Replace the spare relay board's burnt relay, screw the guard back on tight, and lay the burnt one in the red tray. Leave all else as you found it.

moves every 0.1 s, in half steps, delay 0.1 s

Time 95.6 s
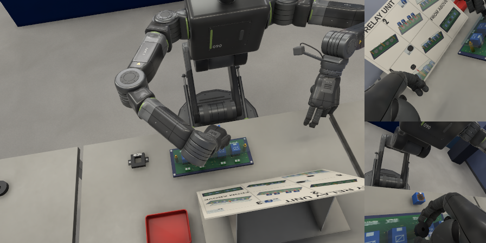C557 R508716361500600500547500588023t515527624i524565626m506565626r490540566l478539560e450676394 L588705384499600499528501596067t515494624i524412625m507412626r490460566l479461560e656677454

Rt500505499i499496499m500496499l501500499
Rt501510497i498492498m500492498r500500497l501500498
R498498501500504500500t502515495i498489497m499489496l501500497
R498498501500530500500r500500497e475496509
R498498501500560500500r500500497l501500497
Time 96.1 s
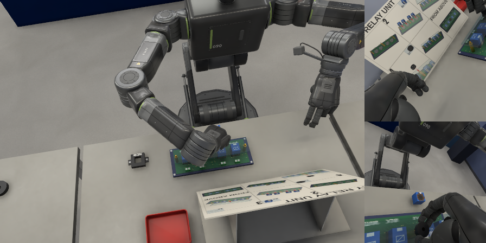C557 R508717361500600500550500587019t515530624i524564625m506564625r490540563l479539557e449676394 L588705384499600499528501596067t515494624i524412625m507412626r490460566l479461560e656677454

R497498502498590501500m500492497r500500497
R497498502498608501500r500500497l501501498e405494544
R498498501499620498500r500500497l500500498
R498498501499620498500e417476556
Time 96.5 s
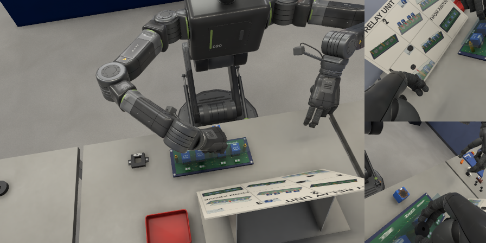C557 R508717361498600500592502538019t515530624i524564625m506564625r490540560l479539555e435675400 L588705384499600500528501596067t515494624i524412625m507412626r490460566l479461560e656677454

R498498501499610498500t501514496r500501497l500500498e435462554
R498498501499596498500e459450543
R498498501499590498500
R500498500497586499500m500493498r500501499l500501499
